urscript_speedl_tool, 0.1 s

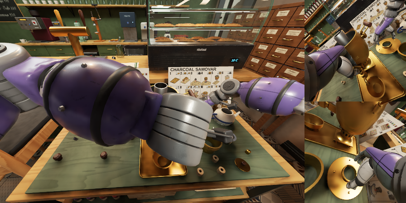R 232 408 394, 0 100 0, -94 0 33, 78, tips 15 1 124, 23 94 126, 6 93 125, -10 40 66. L 36 284 215, -3 99 13, 6 13 -99, 0, tips 16 -38 124, 17 -54 126, 7 -45 63, -10 -43 55. Base. Head -8 37. Camera 478, 0 60 80, 100 0 0

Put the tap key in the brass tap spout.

speedl(in_tool([0.000, 0.000, 0.000, 0.00, 0.00, 0.00]), a=5) # right
rq_move(44) # right
set_thumb([0.000, 0.000, 0.000]) # right
set_index([0.000, 0.000, 0.000]) # right
set_middle([0.000, 0.000, 0.000]) # right
set_ring([0.000, 0.000, 0.000]) # right
speedl(in_tool([0.001, 0.004, 0.036, 0.00, 0.00, 0.00]), a=5) # left
rq_move(254) # left
set_thumb([0.000, 0.000, 0.000]) # left
set_index([0.000, 0.000, 0.000]) # left
set_middle([0.000, 0.000, 0.000]) # left
set_ring([0.000, 0.000, 0.000]) # left
set_base([0.000, 0.000, 0.00])
set_head([0.00, 0.00])
